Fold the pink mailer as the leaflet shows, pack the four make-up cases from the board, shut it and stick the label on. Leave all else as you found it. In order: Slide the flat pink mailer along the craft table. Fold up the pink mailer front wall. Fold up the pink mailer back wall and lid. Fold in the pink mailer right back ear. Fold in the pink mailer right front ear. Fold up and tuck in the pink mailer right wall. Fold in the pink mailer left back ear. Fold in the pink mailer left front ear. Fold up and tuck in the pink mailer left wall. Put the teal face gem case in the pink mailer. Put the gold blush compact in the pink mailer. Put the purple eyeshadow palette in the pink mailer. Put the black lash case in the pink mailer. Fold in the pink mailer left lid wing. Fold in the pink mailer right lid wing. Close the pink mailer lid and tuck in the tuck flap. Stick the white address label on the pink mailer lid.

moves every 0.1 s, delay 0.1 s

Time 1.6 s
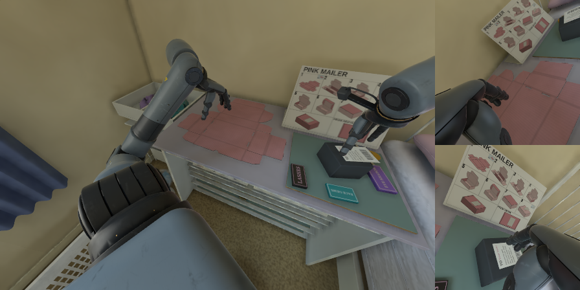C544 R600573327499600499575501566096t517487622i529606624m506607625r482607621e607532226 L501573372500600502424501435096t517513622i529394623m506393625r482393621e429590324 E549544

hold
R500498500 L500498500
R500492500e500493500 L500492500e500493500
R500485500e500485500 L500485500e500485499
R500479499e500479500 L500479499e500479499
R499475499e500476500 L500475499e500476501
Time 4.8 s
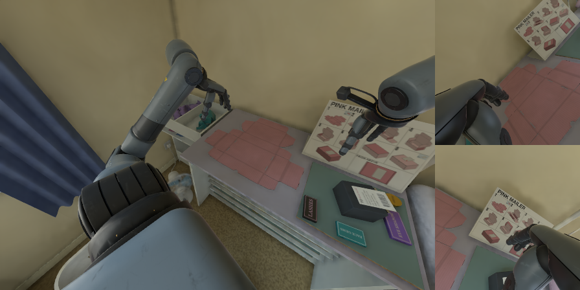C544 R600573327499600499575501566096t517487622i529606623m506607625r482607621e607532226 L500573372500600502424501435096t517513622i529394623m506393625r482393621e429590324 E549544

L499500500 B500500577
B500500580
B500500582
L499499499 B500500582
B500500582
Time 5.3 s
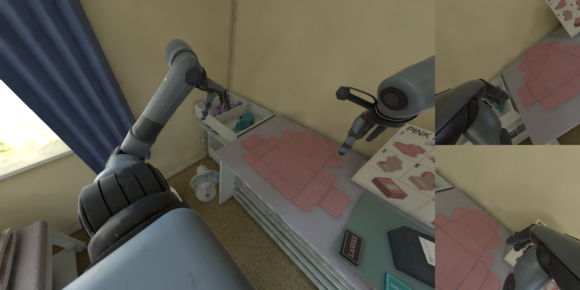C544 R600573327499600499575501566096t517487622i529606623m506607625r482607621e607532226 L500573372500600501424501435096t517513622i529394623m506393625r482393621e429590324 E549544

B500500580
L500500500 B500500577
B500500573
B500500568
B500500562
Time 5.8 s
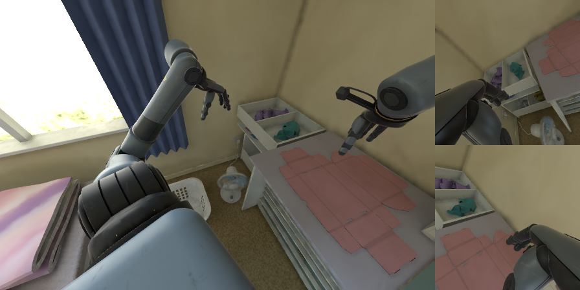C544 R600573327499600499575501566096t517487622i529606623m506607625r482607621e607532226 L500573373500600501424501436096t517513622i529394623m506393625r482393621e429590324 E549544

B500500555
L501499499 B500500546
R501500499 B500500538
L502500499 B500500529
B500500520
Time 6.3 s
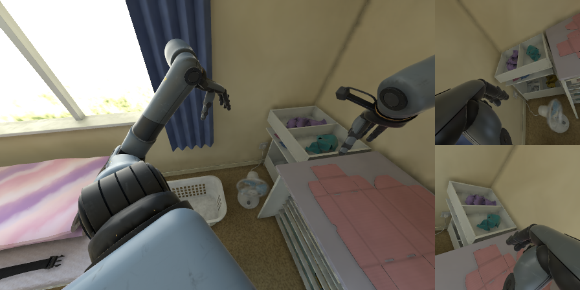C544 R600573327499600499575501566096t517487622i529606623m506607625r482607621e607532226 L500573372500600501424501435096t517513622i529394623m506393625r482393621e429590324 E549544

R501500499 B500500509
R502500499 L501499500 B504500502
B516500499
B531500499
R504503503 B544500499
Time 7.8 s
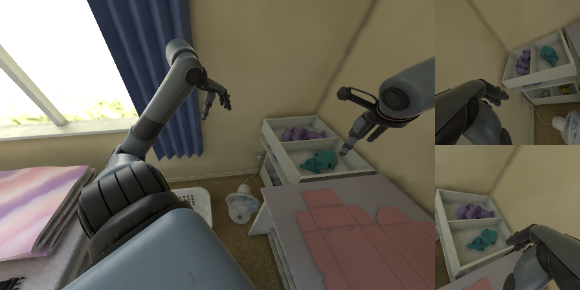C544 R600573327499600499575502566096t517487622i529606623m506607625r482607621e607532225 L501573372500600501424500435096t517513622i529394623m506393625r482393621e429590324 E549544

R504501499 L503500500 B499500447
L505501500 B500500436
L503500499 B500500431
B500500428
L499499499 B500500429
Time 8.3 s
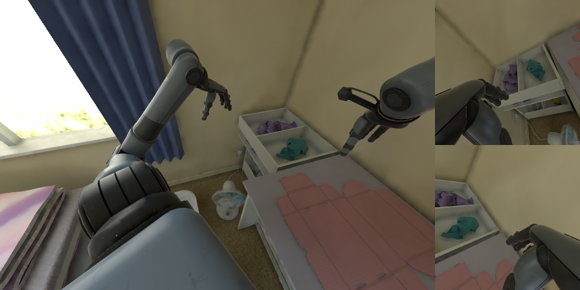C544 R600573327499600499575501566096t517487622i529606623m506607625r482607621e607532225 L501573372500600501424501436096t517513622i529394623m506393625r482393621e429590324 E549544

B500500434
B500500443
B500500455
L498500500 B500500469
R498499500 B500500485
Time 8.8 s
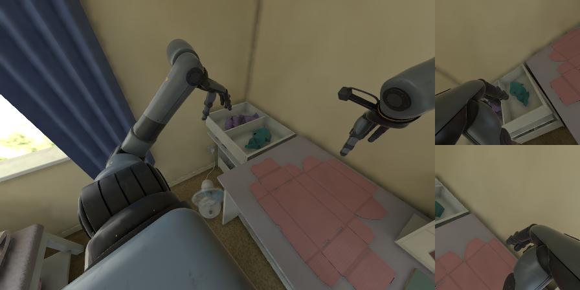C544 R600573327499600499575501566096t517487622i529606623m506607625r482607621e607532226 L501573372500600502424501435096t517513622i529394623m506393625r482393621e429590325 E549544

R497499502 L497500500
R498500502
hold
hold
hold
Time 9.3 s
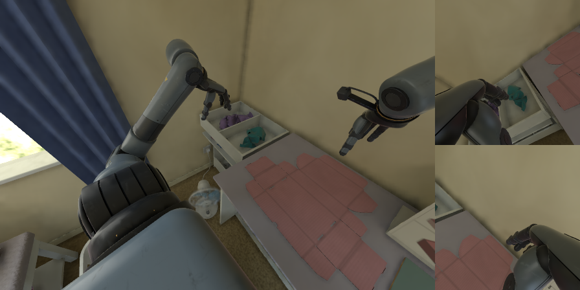C544 R600573327499600499575501566096t517487622i529606623m506607625r482607621e608532226 L501573372500600501424501435096t517513622i529394623m506393625r482393621e429590324 E549544

hold
hold
hold
E489501
E463503
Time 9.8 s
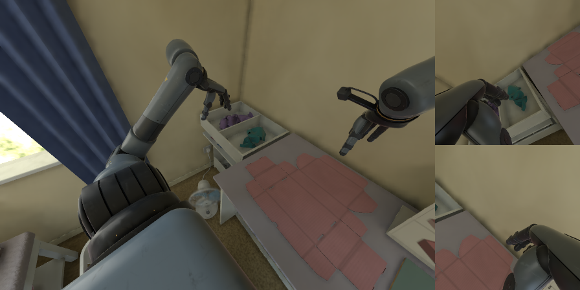C544 R600573327499600499575501566096t517487622i529606623m506607625r482607621e607532226 L501573372500600502424501435096t517513622i529394623m506393625r482393621e429590324 E549544

E429506
E398508
E378510
E375510
E388509
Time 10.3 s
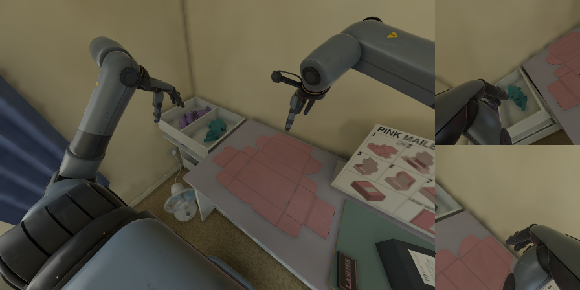C546 R557572357499600499546501589096t517487622i529606623m506607625r482607621e601531266 L448572363499600501453501412096t517513622i529394623m506393625r482393621e399589292 E528546

E417507
hold
hold
hold
hold
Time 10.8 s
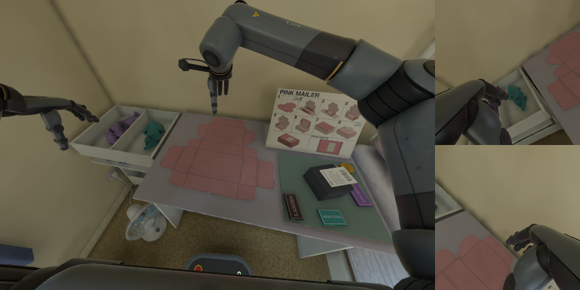C548 R500571369500600499505501600096t517487622i529606623m506607625r482607621e578531304 L399572330499600501493501400096t517513622i529394623m506393625r482393621e383589245 E503548

hold
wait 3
Rm500487500r500495501
Rm500461491r502473499
Ri500499500m500444469r505441478
Rm500455455r504442453
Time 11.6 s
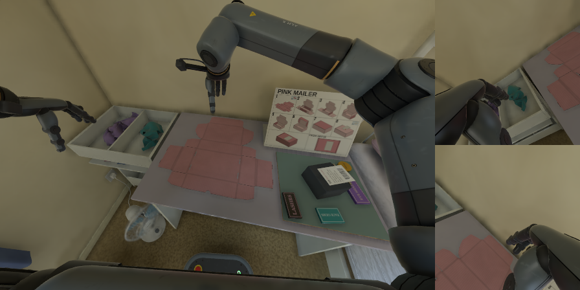C548 R499571369500600499505501600094t517487622i529606623m506589623r483597622e577531305 L398572329499600501494501400096t517513622i529394623m506393625r482393621e383589244 E503548

Rm500478462r502467449
hold
Rr500499491
Rr500500497
R500504497t500504501i499491501m500500499 L504504502500503500500e499498497
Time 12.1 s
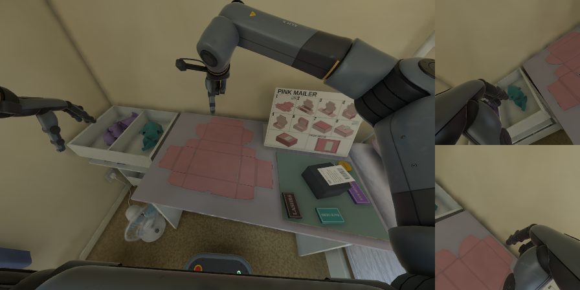C548 R499571369500600499505501600071t517487622i529605624m506544576r487540568e577531305 L398572329499600501494501400096t517513622i529394623m506393625r482393621e383589244 E503548

R501513489500501500500t500510502i499485502 L514514506500509500500e496495490
R502522482500502500500t500510501i499485497 L523522509500515500500e498497491
R502525479500502500500t500511500i499487491 L527525511500517500500
R502525479t500511495i499488485 L527525511500517500500
R502525480500502500500t500513488i499489488 L526525511500517500500
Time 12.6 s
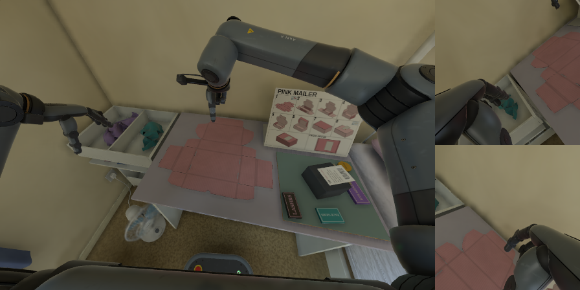C548 R500579363500600499507501600049t517499623i527585621m506544575r487540567e580533304 L406580333499600501475500403096t517513622i529394623m506393625r482393621e382588242 E503548

R501524480t500512485i499492493 L526525511501517499500
R501524479499502500500t500510489i500497498 L526526511501517499500
R501524479t500503499i500498499 L526526510500517500500
R501524480500502500500t500506502i499491498m500500498r500500499 L527525510500517500500
R502524480t500501498i500499500m500499500r500500501 L527524511501517500500
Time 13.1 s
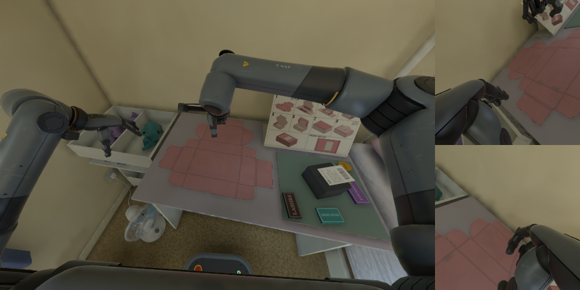C548 R500593352499600499510501600026t517516609i526574609m506544575r487540567e584537304 L420594338499600501446500416096t517513622i529394623m506393625r482393621e384590245 E503548

R502524479500502500500t500500497m500500501r500500501 L526525511501517500500
R502524479t500499497m500500501 L526526511500517500500
R501525480499502499500t500502499 L526525512500517499500
R501525480 L526525512500517499500
R502525480500501500500 L526525511501517500500
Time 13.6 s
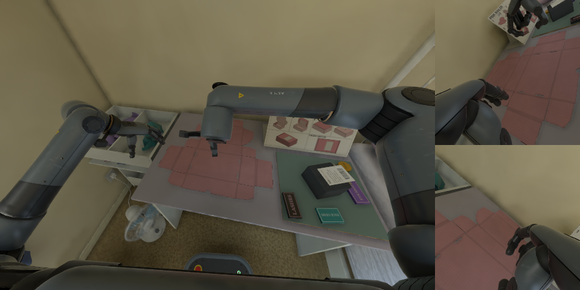C548 R501606341500600499513501599024t517518608i526573609m506544575r487540567e585541304 L434607344499600501422500438096t517513622i529394623m506393625r482393621e387592254 E503548

R502525479500502500500 L526525511501517500500
R502525479500502500500 L527525511500517500500
R502524479500502500500 L526524512500517500500
R502525479 L526524511500517499500
R501524480500501500500 L526525511501516499500
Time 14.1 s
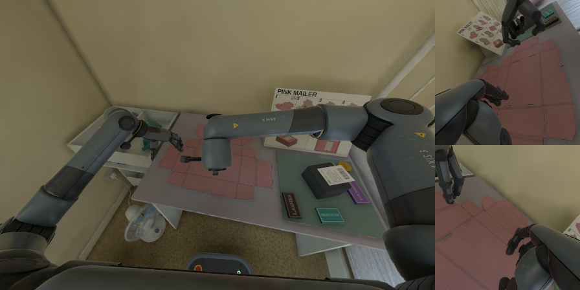C548 R502619330500600499516501599022t517520607i526573609m506544575r487540567e584547305 L449621350500600501406500466096t517513622i529394623m506393625r482393621e393595266 E503548

R501524480500502500500 L526524511501516500500
R502524479500502500500 L526524511500517500500
R502524479500502500500 L526524510500517500500
R502520482e496516500 L522521509501514500500
R501511490 L511510504501508500500
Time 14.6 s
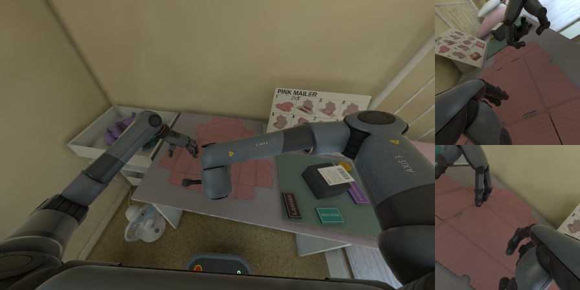C548 R503633318500600499520501598022t517520607i526573609m506544575r487540567e581555305 L463635356501600501400501498096t517513622i529394623m506393625r482393621e404597279 E503548

R500503497 L503502500
hold
hold
R501512501501500500500 L500506501
R501524502503500499500 L500512501
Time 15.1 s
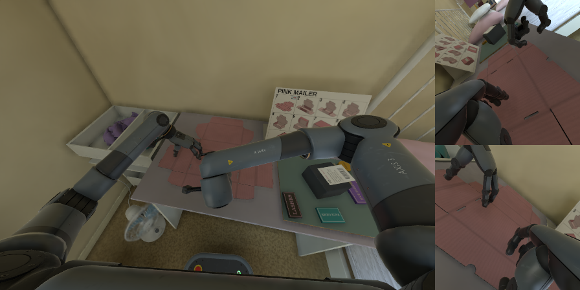C548 R503635316500600499520501598022t517520607i526573609m506544575r487540567e581557305 L466637357501600502400501505096t517513622i529394623m506393625r482393621e406597282 E503548

R501528502505500499500 L500515500
R501525501505500499500 L499514500
R501516500 L499508500
hold
hold
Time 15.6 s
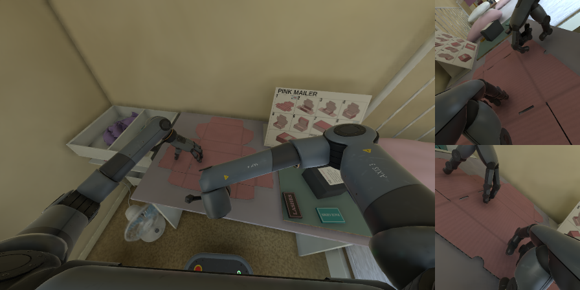C548 R504647317501600505520495598022t517520607i526573609m506544575r487540567e577563305 L465643358501600501400501505096t517513622i529394623m506393625r482393621e407598281 E503548

hold
L500501500
L500503500
L500504499
L500504499
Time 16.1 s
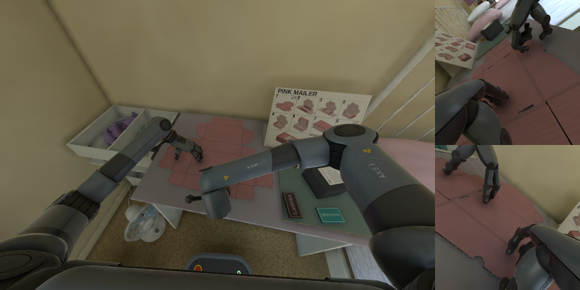C548 R504647317501600505520495598022t517520607i526573609m506544575r487540567e577563305 L465644358501600502400501505096t517513622i529394623m506393625r482393621e407599281 E503548

L501503500
L500504500
L500504500
L500504500
hold
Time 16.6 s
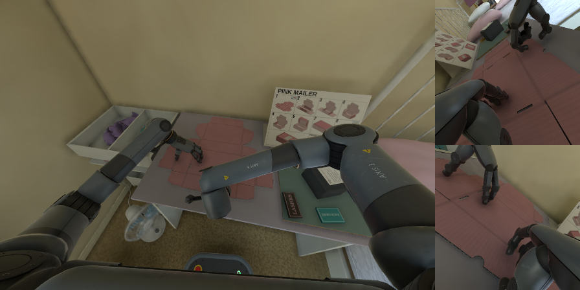C548 R504647317501600505520494598022t517520607i526573609m506544575r487540567e577563306 L465645358502600502400502505096t517513622i529394623m506393624r482393621e408599281 E503548

hold
R500501501
R500502501 L500504500m500499501
R500503501
R500504501
R500504501
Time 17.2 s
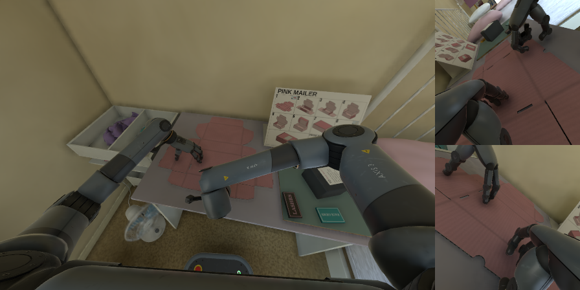C548 R504648317501600505520494598022t517520607i526573609m506544575r487540567e577564306 L465645358502600502400502505096t517513622i529394623m506393625r482393621e408599281 E503548

R500504500
R500504500
R500504501
R500503501
R500503501
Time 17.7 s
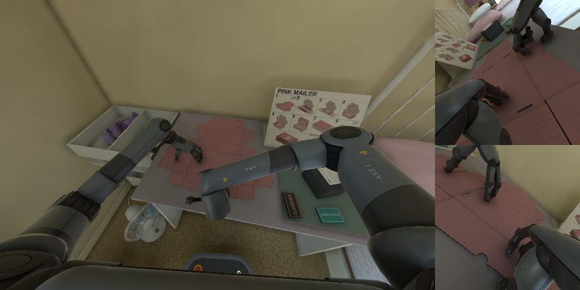C548 R503650317501600505520494598022t517520607i526573609m506544575r487540567e576565306 L465645358502600502400502505096t517513622i529394623m506393625r482393621e408599281 E503548

R500504501 Lm500498500
R501504500
R500500500
Ri500500501
hold
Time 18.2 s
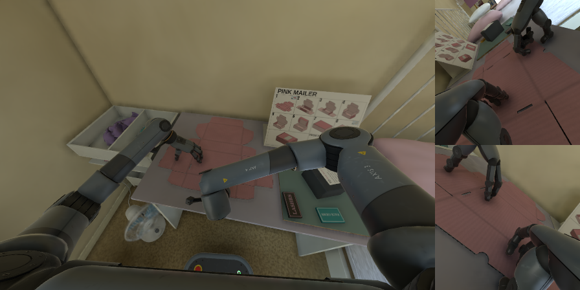C548 R503650317501600505520494598022t517520607i526573609m506544575r487540567e576565306 L465645358502600502400502505096t517513622i529394623m506393625r482393621e408599281 E503548

hold
R501501501
hold
R501499501499500500500
R501495501496501501500
R501492501494501502500
R501495501495500501500
hold
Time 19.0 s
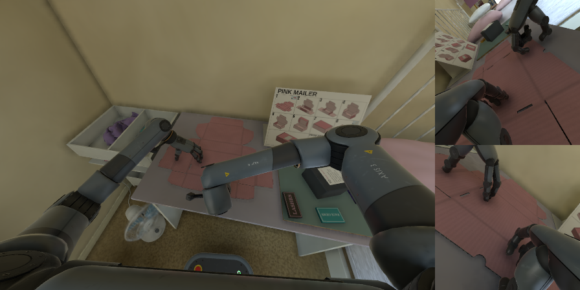C548 R504648317500600500521500598022t517520607i526573609m506544575r487540567e578564305 L465645358502600502400502505096t517513622i529394623m506393625r482393621e408599281 E503548

hold
R500500501
hold
hold
R500500501
Lm500498500
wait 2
Ri499493502
Ri499491499
Ri499488494
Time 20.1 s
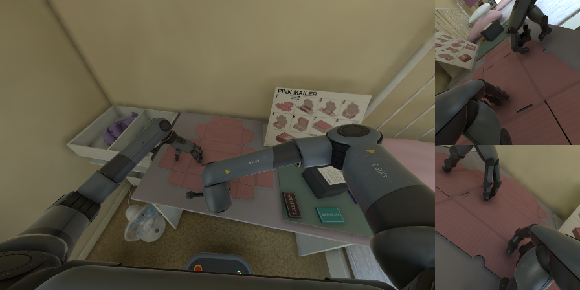C548 R504648317500600499520501598021t517520607i526571610m506544575r487540567e578563305 L465645358502600502400502505096t517513622i529394623m506393624r482393621e408599281 E503548

Ri499488494
Ri499489493
Ri499490492
Ri499491492
Ri500492491
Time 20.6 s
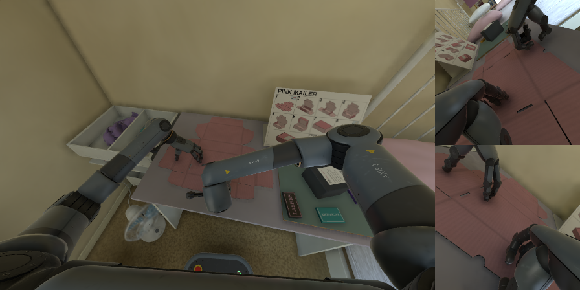C548 R504648317500600499520501598012t517520607i525553601m506544575r487540567e578563305 L465645358502600502400502505096t517513622i529394623m506393624r482393621e408599281 E503548

Ri500492491
Ri500493491
Ri500494490
Ri500495491
Ri500495492
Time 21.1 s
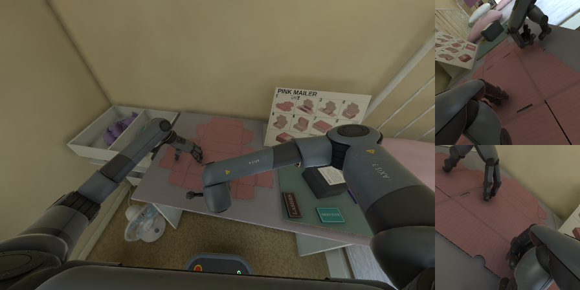C548 R504648317500600499520501598006t517520607i524540586m506544575r487540567e578563305 L465645358502600502400502505096t517513622i529394623m506393624r482393621e408599281 E503548

R501502501i500495494
R501503501
R500503501
R500503501
R500503501
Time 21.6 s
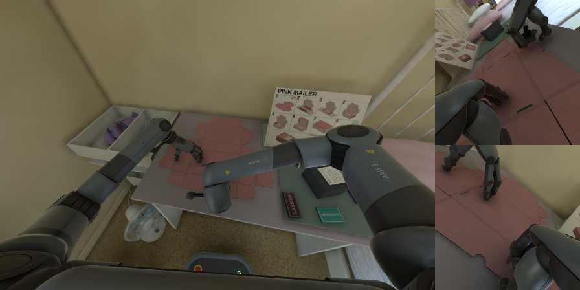C548 R504649317500600499520501598003t517520607i524534577m506544575r487540567e578564305 L465645358502600502400502505096t517513622i529394623m506393624r482393621e408599281 E503548

R500503501
R500503500
R501503500 Lm500498501
R501503501
R500503501
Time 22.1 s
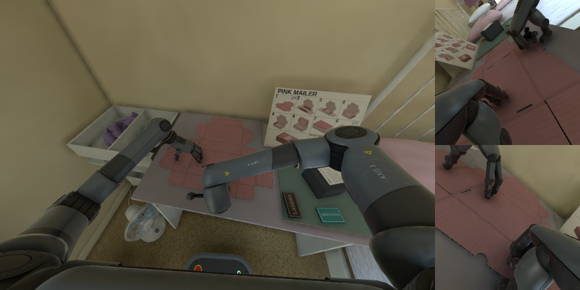C548 R504650317500600499520501598002t517520607i524534577m506544575r487540567e578564305 L465645358502600502400502505096t517513622i529394623m506393625r482393621e408599281 E503548

R500503500 Lm500498500
R500504500
R500504501
R501500501
hold
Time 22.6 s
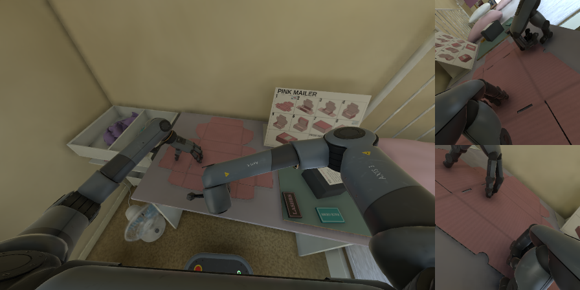C548 R504651317500600499520501598002t517520607i524534577m506544575r487540567e578565305 L465645358502600502400502505096t517513622i529394623m506393625r482393621e408599281 E503548

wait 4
Lm500498499
hold
R500501501
L501504500
hold
Lm500498501
R501502502
R501501503
R501501504
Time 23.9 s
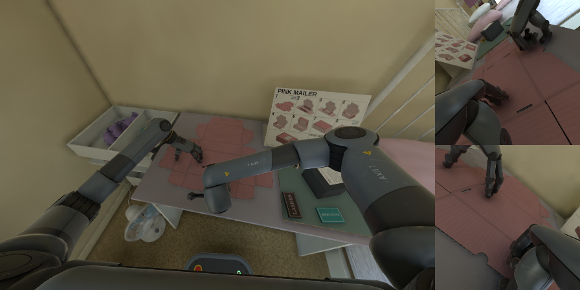C548 R504651318500600499520501598003t517520607i524534577m506544575r487540567e578565305 L465645358502600502400502505096t517513622i529394623m506393624r482393621e408599281 E503548

R501501504
R501501504
hold
R501502503
R501501503
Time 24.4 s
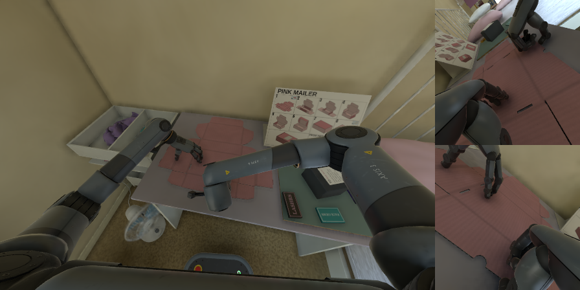C548 R504651319500600499520501598003t517520607i524534577m506544575r487540567e578564305 L465645358502600502400502505096t517513622i529394623m506393625r482393621e408599281 E503548

R501501504
hold
hold
R501501503 Lm500500501
R501501504
hold
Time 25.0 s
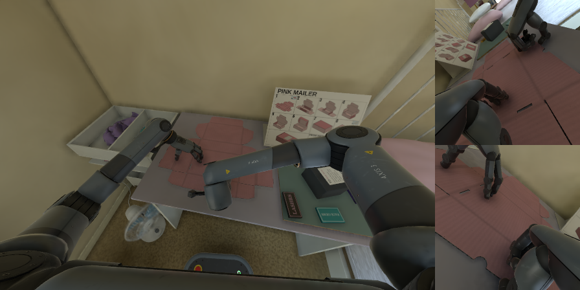C548 R504651319500600499520501598003t517519607i524534577m506544575r487540567e579564305 L465645358502600502400502504096t517513622i529394623m506391624r482393621e408599281 E503548

Lm500501500
hold
Lm500502500
L500505499
R500500502
R500499503 Lm500502501
R500497503 Lm500503501
R500496503
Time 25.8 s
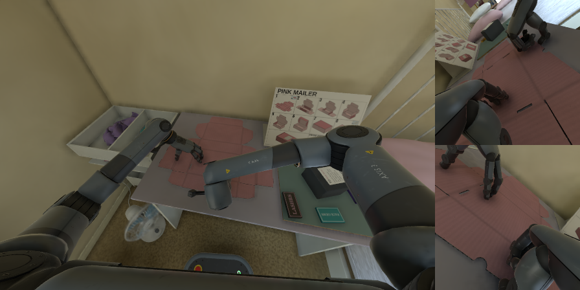C548 R504651320500600499520501598004t517519608i524534577m506544575r487540567e578564305 L465645358502600502400502504096t517513622i529394623m506392624r482393621e408599281 E503548

R500495502
R500493502
R500492502 Lm500504502
R500493502
R500493502
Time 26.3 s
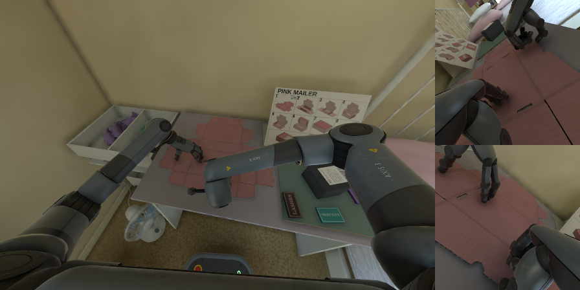C548 R504648320500600499521501598003t517520607i524534577m506544575r487540567e579562305 L466645358503600502400502504096t517513622i529394623m506392624r482393621e408599281 E503548

R500494502 Lm500504501
R501494502
R501494503 Lm500505501
R501493504
R500493504
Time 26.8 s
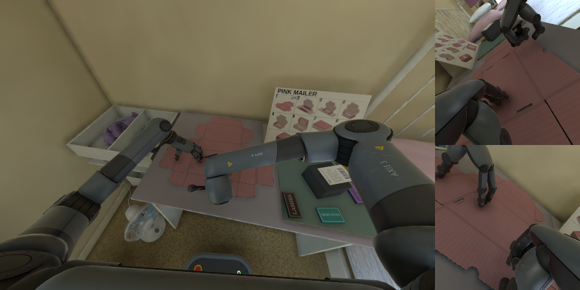C548 R505644321500600499520501598003t517520607i524534577m506544575r487540567e580560305 L466645358503600502400503504096t517513622i529394623m506392624r482393621e408599281 E503548

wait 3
Lm500505501
hold
Lm500506501
hold
Lm500506502
hold
hold
R498502495
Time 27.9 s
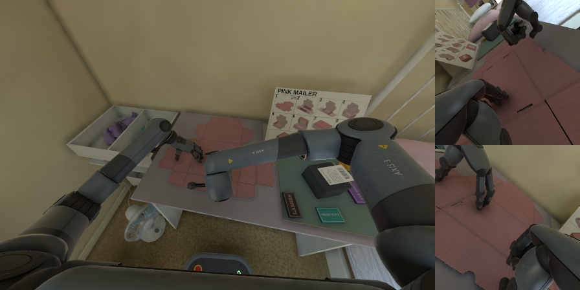C548 R505642322500600499520501598003t517520607i524534577m506544575r487540567e581558305 L466645358503600502400503504096t517513622i529394623m506392625r482393621e408599281 E503548

R496504490
R496506489
R497507490500500501500
R499509494 Lm500506501
R500512498
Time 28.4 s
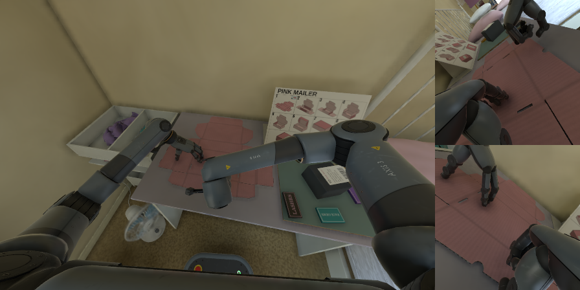C548 R503645318499600499520501598003t517520607i524534577m506544575r487540567e579561306 L466645358503600502400503504096t517513622i529394623m506392625r482393621e408599281 E503548

R500514501
R500513503
R501508503
hold
R500500500 Lm500507502
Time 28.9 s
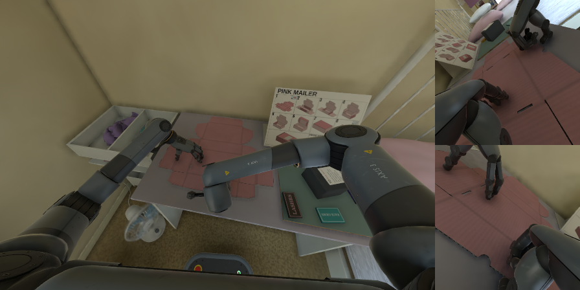C548 R503651318499600499520501598003t517520607i524534577m506544575r487540567e578564305 L466645358503600502400503504096t517513622i529394623m506393624r482393621e408599281 E503548

hold
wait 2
R500500503
R501500505
R501500506
R501500505
